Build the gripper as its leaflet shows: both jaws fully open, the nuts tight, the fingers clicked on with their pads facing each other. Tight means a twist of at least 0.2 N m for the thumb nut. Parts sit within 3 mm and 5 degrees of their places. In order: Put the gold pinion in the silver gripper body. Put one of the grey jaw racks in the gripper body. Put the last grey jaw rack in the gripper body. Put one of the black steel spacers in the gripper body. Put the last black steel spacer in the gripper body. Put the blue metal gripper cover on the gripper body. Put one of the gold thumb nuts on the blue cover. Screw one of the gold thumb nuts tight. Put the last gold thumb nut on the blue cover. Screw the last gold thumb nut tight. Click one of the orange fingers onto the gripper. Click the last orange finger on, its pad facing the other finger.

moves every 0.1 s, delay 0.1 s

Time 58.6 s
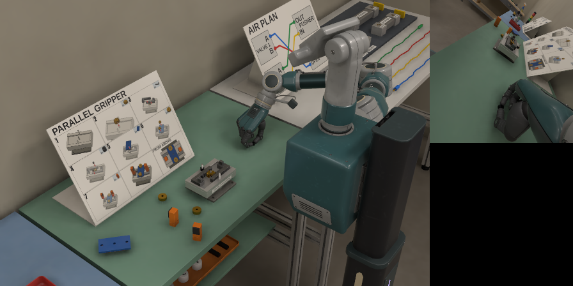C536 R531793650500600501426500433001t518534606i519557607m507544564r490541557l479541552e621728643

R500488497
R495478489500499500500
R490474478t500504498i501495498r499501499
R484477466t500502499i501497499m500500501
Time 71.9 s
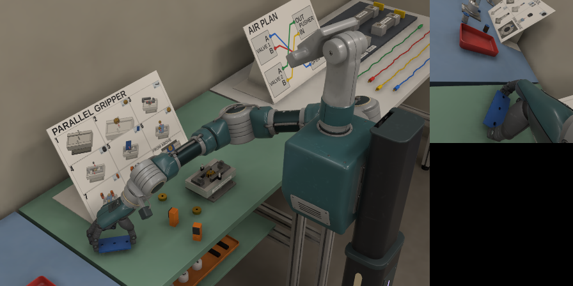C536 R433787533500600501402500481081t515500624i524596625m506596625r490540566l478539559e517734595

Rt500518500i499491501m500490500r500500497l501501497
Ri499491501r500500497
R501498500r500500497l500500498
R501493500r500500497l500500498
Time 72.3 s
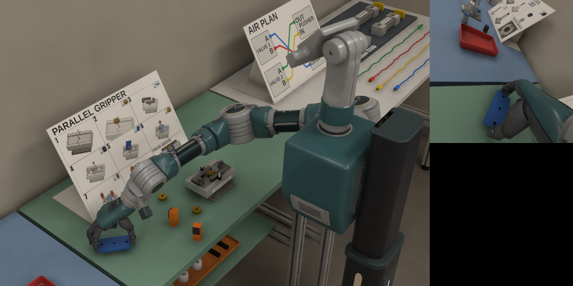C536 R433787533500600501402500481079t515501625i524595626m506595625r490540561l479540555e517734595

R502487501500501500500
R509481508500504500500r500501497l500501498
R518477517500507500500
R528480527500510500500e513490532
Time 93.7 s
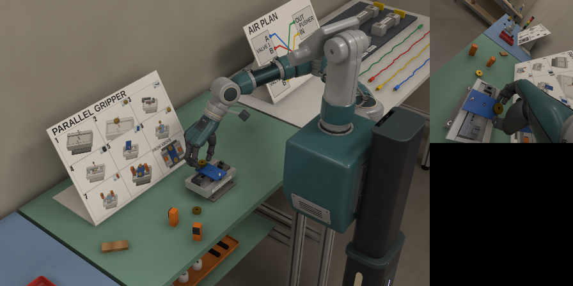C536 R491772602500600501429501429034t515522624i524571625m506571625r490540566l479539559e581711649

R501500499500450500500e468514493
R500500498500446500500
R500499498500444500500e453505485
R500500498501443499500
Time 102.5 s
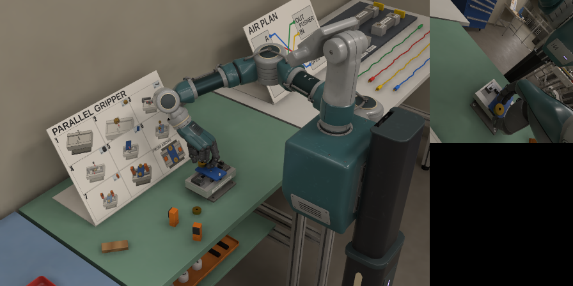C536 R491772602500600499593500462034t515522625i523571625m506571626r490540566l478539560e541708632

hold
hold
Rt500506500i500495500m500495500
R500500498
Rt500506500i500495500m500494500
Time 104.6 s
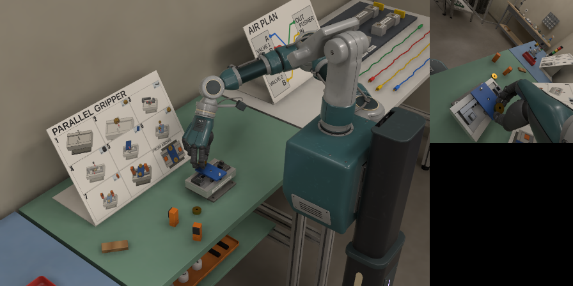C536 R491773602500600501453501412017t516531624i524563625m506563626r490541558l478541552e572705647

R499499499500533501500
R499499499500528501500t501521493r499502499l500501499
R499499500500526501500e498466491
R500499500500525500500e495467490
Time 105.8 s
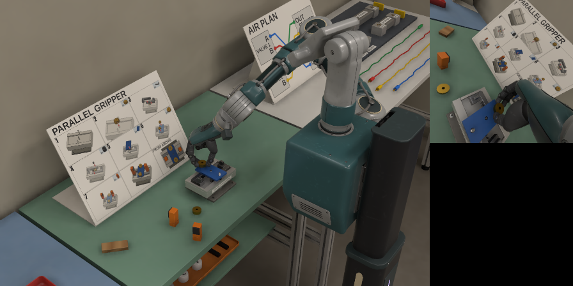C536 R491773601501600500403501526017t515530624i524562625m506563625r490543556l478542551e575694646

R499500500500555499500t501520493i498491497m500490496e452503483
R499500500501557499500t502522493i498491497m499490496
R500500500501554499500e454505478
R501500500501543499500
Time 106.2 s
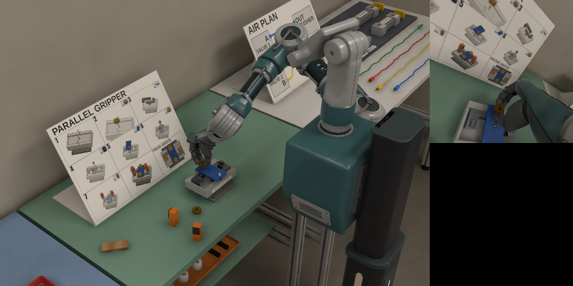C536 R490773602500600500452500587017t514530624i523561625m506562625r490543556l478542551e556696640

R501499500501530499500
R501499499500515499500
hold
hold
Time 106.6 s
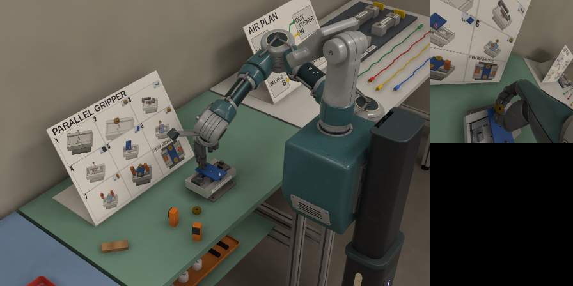C536 R490773602500600500486500599017t514530624i523561625m506562625r490543556l478542551e546698634

R501499500500500500500t502515495i499494498m500493497
Rt500504499i500499499m500498499
Rt500499500i500501500m500501500
R501499499500498499500t500499500i500502500m500502500
R500499499500488499500t500499500i500502500m500502500
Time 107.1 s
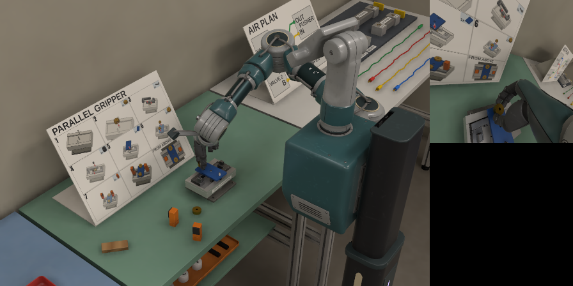C536 R491773602500600500486500599020t515528625i523562625m506563625r490543556l478542551e546698634

R500499499500476500500t500499500i500503500m500503500
R501500499500462500500t500494499i500507500m500507500r500499502l500499501e529491515
R501500498500450500500r501496504l501497503
R501500498500444500500r500499505l500499504e549494521
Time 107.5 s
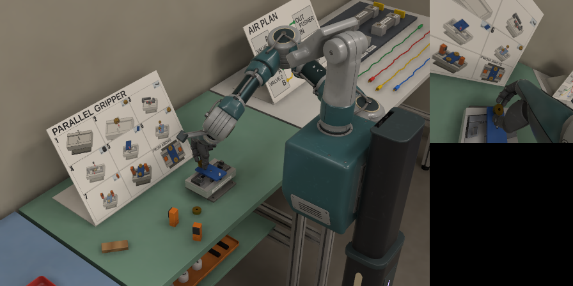C536 R491773602501600500454501589027t515525625i523567625m506567625r490543556l478542551e553696638

R501500498500443501500t500500501r500499503l501498504
R500499498500447501500t500501501r500501505l501499505e546495514
R501499498500450500500
R500499498499458500500l500501503e521484501
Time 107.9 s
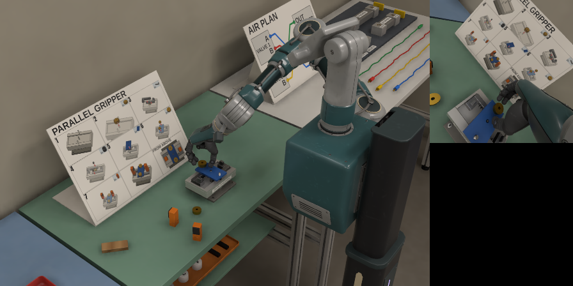C536 R491773602501600501404501529034t515522625i523571625m506571625r490541562l479539556e572694645

R500499499499468501500r500500502l500500502e510481497
R499498499499474501500
R500499499500476501500r500499501
R499499500500477501500e501500500
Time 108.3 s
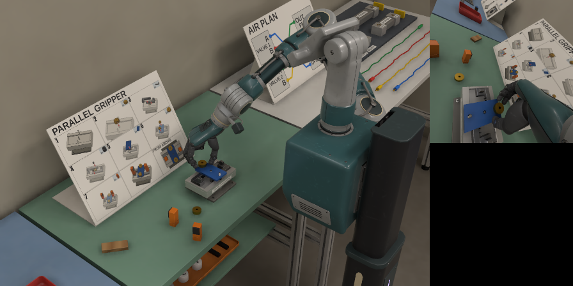C536 R491773601501600501403501477034t515522625i523571625m506571625r490541565l479539560e577686644

R499500500500475500500e505520507
R500500499500473500500
R501500498500473500500
R501500498500472500500
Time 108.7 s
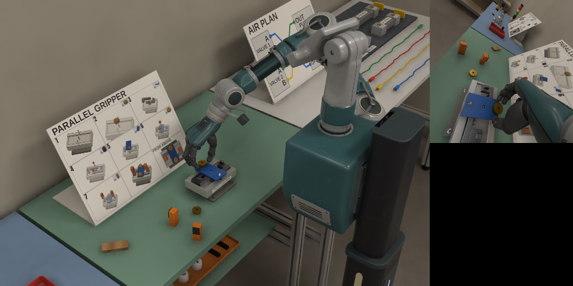C536 R491773602500600501418501443034t515522625i523571625m506571625r490540566l479539560e578692646

R501500498500465500500e489527502
R500500498500456500500
R500500498500450500500e468522494
R500500498500446500500e461514489
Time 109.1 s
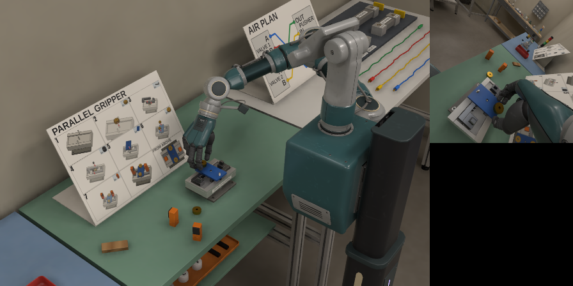C536 R491773602500600501457501410034t515522625i523571625m506571625r490540566l479539560e573703647

R500499498500444501500
R500500499501443500500e454504480
R500500499502443500500
R500500499502443500500e457497475
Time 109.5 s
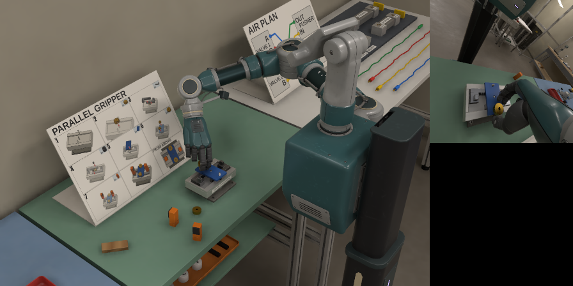C536 R491773602499600499536499407034t515522625i523571625m506571625r490540566l479539560e556708641

R500500499502450499500
R500499500502461499500
R500500500501475500500
R500500500501489500500
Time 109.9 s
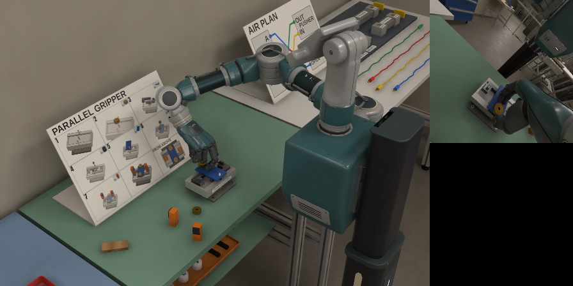C536 R491773602500600499589500453034t515522625i523571625m506571625r490540566l479539560e542708632

hold
hold
hold
hold
Rt500506500i500497501m501495500
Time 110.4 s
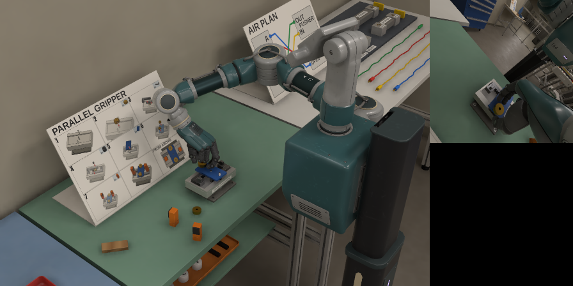C536 R491773602500600499593500462034t515522625i523571625m506571625r490540566l479539560e540708631

R501501499
Rt500506500i500495500m500495500
Rt500506500i500493500m500495500
Rt500501500i500494500m500495500
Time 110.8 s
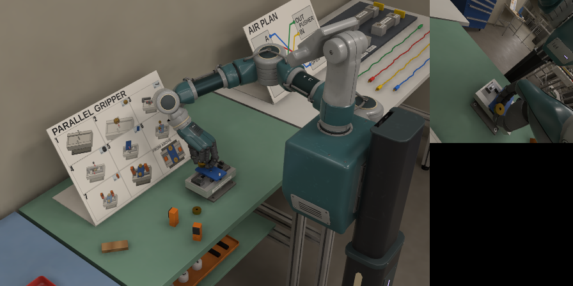C536 R491773602500600499593500462023t515528625i523566626m506566625r490540566l479539560e540708631

Ri500494500m500499500
Rt500504499i500498499m500498499
R500500498500502500500t501513497i500496498m500495498r500500499l500500499
R500500498500511500500t502520494i499493497m499492497r500500497l501500497e504500503
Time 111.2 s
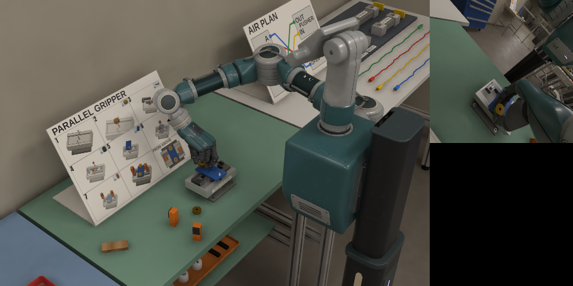C536 R491773602500600499592500462020t515528625i524562626m507564626r490540566l479539560e540708632

R500499499500524500500t502518495i499492498
R501499499500539500500r500500497l501501497e521503515
R501500498500550500500m500492497r500500497l501500497
R500499498500555500500t502517494i498491497r500500497l500500498e538500522
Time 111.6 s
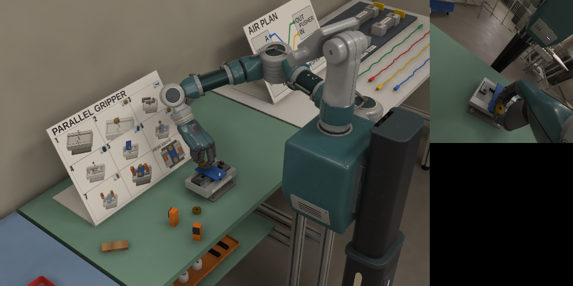C536 R491773602500600500568500427017t515530625i524562626m506564625r490540562l479539556e545708635

R500499498500556501500t502520494m500491496r500500497l500500498
R500500499500557501500t503522493i498489497m500489496r500500497l500500498e547494520
R500499499499556501500t503522492i498489496l500501498
R499499499499554501500m499489495r500501498e540486511
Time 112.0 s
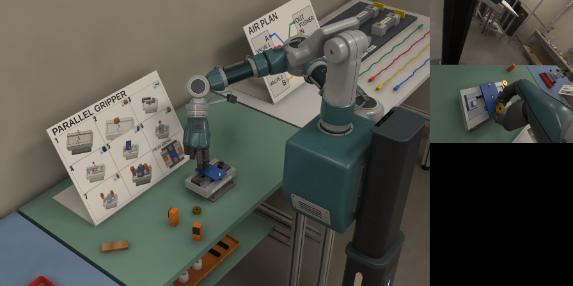C536 R491773602500600501491501400017t515531625i525562626m507564626r491540558l479539553e563707644

R499500499500552501500l500501499
R499499499500543501500
R499499499500533501500i497488496r499501499l500501499e509471497
R499499500500527500500t501520493i497489496m500490496
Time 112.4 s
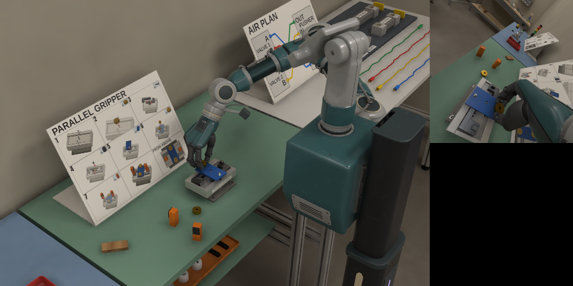C536 R491773601500600501430500429017t516531624i525562625m506563625r491541557l479540552e577699647

R499499500500526500500t501521493r499501499l500501499e496463490
R499499500500525500500t501522492i498488496r500502499e493465488
R500499500500523500500e496481493
R500499499500522500500e503504502
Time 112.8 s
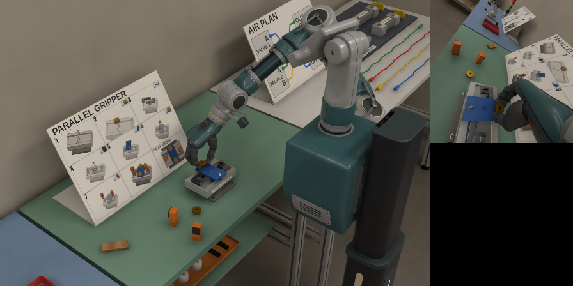C536 R491773601500600500409500460017t515531624i524562625m506563625r490543556l478542551e576684643

R500499499500523500500e506519507
R499499500501523500500t501516495i498491497m500492497
R499500500501528499500
R499500499501538499500t501518495i498490497
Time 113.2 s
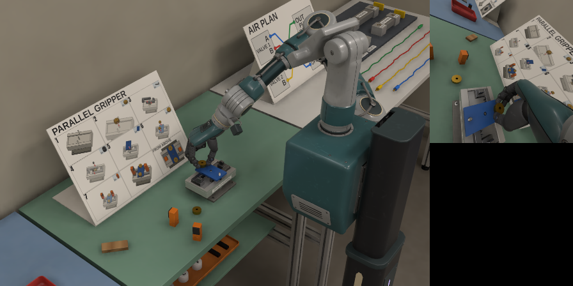C536 R491773601500600500400501493017t515531624i524562625m506563625r490543556l478542551e577689645

R499500500500547500500t501520493i498489496m500491496e475511497
R499499500500552501500t501518495i498490497m500492497
R499499500501555500500t502521493m499491496e452504484
R499500500501557499500t502523492i497489496m499490496
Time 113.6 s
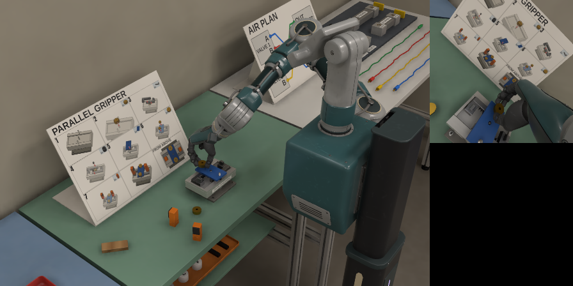C536 R491773601500600499419500559017t515530625i524561625m507563625r490543556l478542551e567694644

R500500500501555499500e454506479
R501499500500544499500
R501499499500531499500
R501499499500517499500
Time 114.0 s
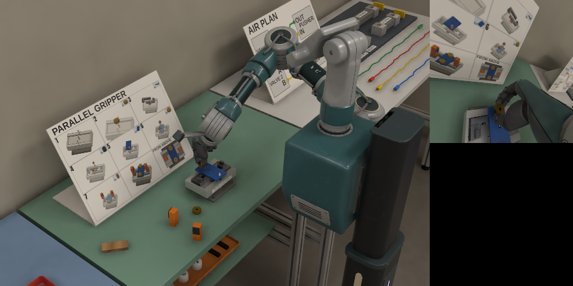C536 R490773602500600499477501597017t514530625i523561625m506562625r490543556l478542551e549697636

hold
Rt502517495i499493498m500494498
Rt503519494i499492497m500493497
Rt502515496i499494498m500494498
Rt500504499i499498499m500498499
R501498499t500499500i499500500m499500500
Rt500499500i500501500m500501500
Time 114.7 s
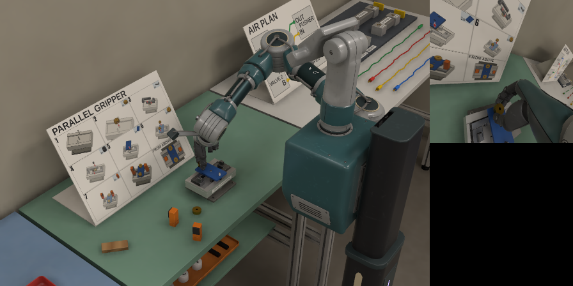C536 R491773602501600499486501599018t515529625i524562625m507563625r490543556l478542551e546698634

R501499499501497500500t500499500i500502500m500502500
R500499499501487500500t500498500i500502500m500503500
R500500499500475500500t500495500i500506500m500506500r500499502l500499501e517493509
R500500499499460500500t500495499i500507500m500506500r500498504l500499504
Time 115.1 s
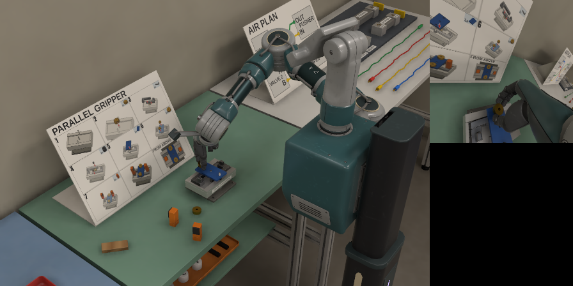C536 R491773602501600500478500598023t515526625i524564625m506565626r490543556l478542551e547697635

R500500498500449500500r500497505l500499503e541493520
R501499498500444501500t500499500r500499506l501499505
R501499498500444501500r500500504e551495518
R501500499500448501500r500501503l500500503
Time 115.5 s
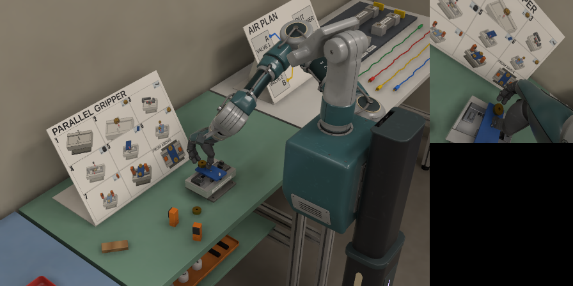C536 R491773602501600500421501561034t514522624i524571625m506571626r490540561l478540555e563694642

R500499498500451500500r500500502l500500502
R500499498499459500500e519482500
R500499499499469501500r500499501
R500499499500475501500t501501500r500499501l501500501e501480494
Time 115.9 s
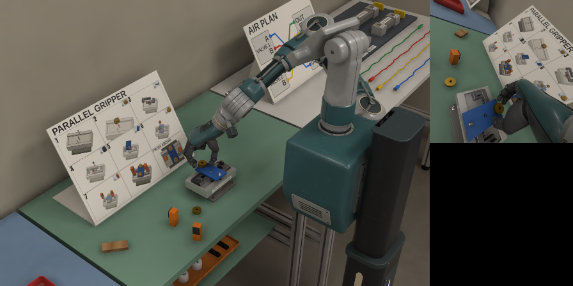C536 R491773601501600501400502495034t514522625i524571625m506571626r490541565l478540558e576690645

R500499500500477501500
R499499500500478501500l500499501e501499500
R499499500500476500500
R500500499500474500500
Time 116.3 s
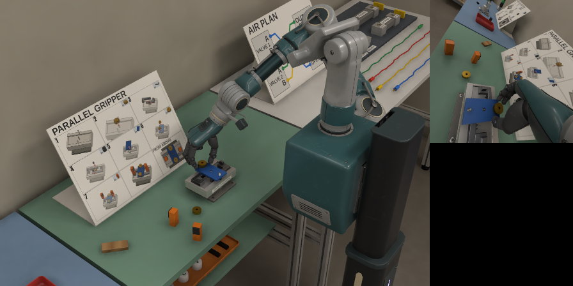C536 R491773601500600501408500460034t515522625i524571625m506571626r490540566l479539559e576684643

R500500498500473500500
R501500498500473500500
R501500498500466500500
R501500498500457500500e479528499
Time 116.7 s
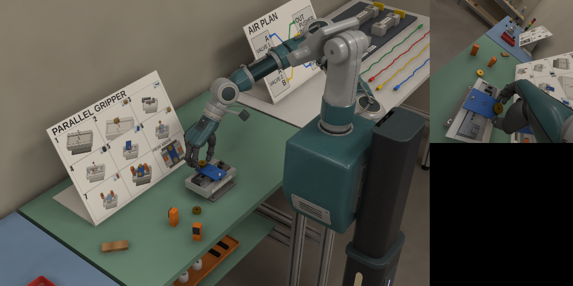C536 R491773602500600501430501428034t515523625i524571625m506571626r490540566l478539560e577697647

R500500498500451500500
R499500498501447500500e460514489
R500500498501444500500
R500499499501443500500e452506480
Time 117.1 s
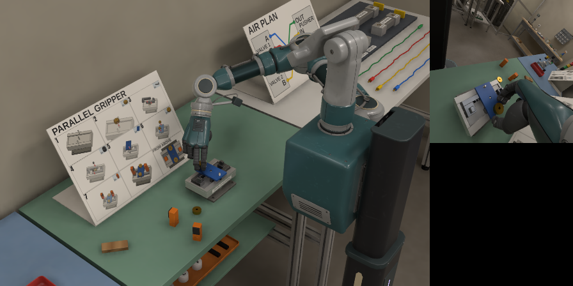C536 R491773602499600500492500400034t515523625i524571625m506571626r490540566l478539560e566706645

R501500499501443500500e453501477
R500500499501443500500
R500500500502449500500e464496477
R500500500502460500500
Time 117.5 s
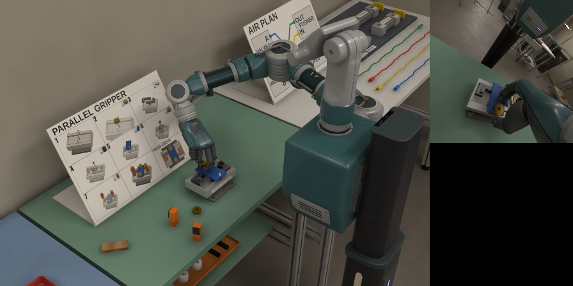C536 R491773602499600498569500428034t515523625i524571625m506571626r490540566l478539560e547708636

R500499500502473500500
R500500499502487499500
hold
R500500499501500500500
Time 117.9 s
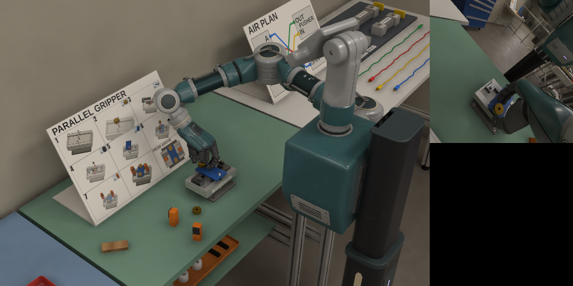C536 R491773602500600499593500462034t515523625i524571625m506571626r490540566l478539560e540707631

hold
hold
Rt500506500i500495500m500494500
R501501499
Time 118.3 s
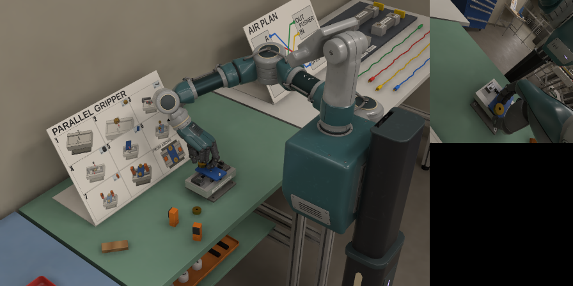C536 R491773602500600499593500462033t515523625i524571625m506571626r490540566l478539560e540707631

Rt500506500i500495500m500494500
Rt500506500i500495500m500494500
R500500498t500500499i500495500m500494500
Rt500500499i500495500m500499499
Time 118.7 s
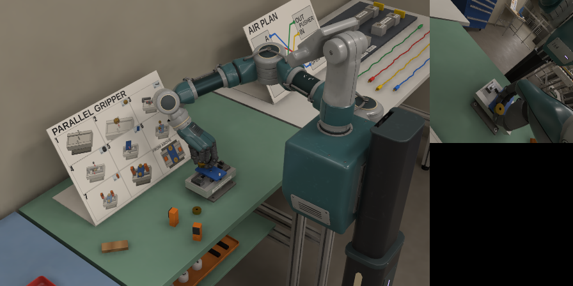C536 R491773602500600500593500462021t515528625i524563626m507564626r490540566l478539560e540707631

Rt500503499i500499500m500497499
R500500499500502500500t501514497i499496498m499493497r500500499l501501499
R500500499500512500500t501521494i499493497m499490496r500500497l501500497
R500499499500524500500t501521494i499491497m499489496l501500497e510502508
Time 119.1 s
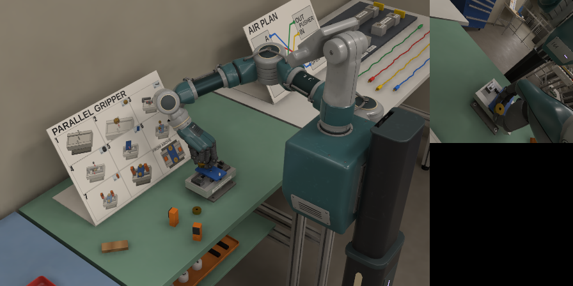C536 R491773602500600500592500460018t515529624i524562625m506563626r490540565l479539559e540707631

R500499498500539500500r500500497l501500497
R500499498500550501500t502519494r500500497l501500497e532503521
R501500499499555501500r500500497e539500523
R500500499499556500500t502520494i498491497m500489495r500500497l500500498
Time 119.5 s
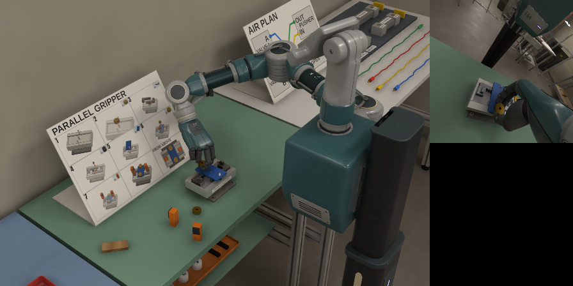C536 R491773602499600500552501414017t515530624i524562625m506563626r490540561l480539555e549708637

R500499499500557500500t502522492i498490496m500487494r500501497l500500498e544495519
R499500499500556500500t503525491i497488496m500486494l500501498
R499500499500554501500t503526491e543485512
R499499500500552501500r499501499l500501499
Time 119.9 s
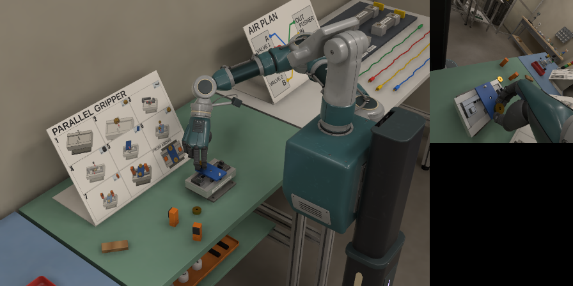C536 R491774601501600501471501404017t516531624i524562625m506563626r491540558l479540553e567706646

R499499500500543501500r499501499l500501499
R499499499500533501500e512471498
R499499500500527501500t500525490i498486495r500501499l500501499e501464493
R499499500501525500500
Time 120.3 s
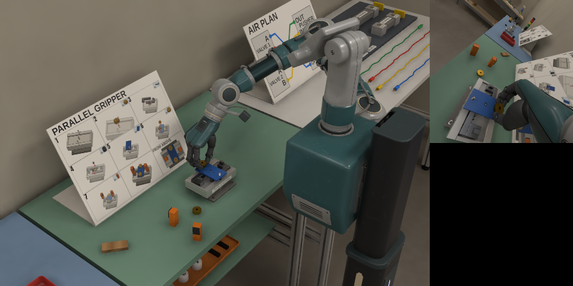C536 R491773601500600500423500437017t517531625i524562625m507562626r490541557l479541552e577695647

R500499500501525500500e492464487
R500499499500523500500r500502499e496480492
R500500499500521500500e502502501
R500500499500522500500t500519494i498490497m499489496e505518507
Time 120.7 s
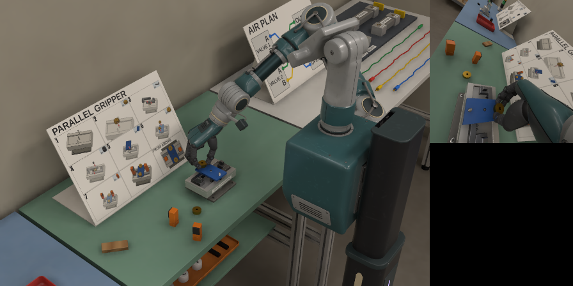C536 R491773601500600500406500467017t516531624i524562625m507563626r490543556l478542551e575682642

R500499500500522500500t500518494i498491497m499490496
R500500500500525499500
R499500499501536499500t501520493i498490496m500488495
R499500499501545500500t501523492i497488496m500487494
